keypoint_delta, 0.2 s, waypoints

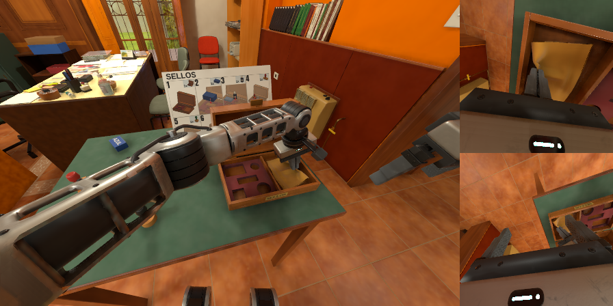R 335 227 185, -4 98 20, -99 0 -16, 110. L 222 391 356, 30 95 7, -92 31 -23, 2. Base. Camera 428, 0 68 73, 100 0 0

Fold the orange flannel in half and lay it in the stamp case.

R501500499498500503498500502 L500507499503499502495502500 B500500500
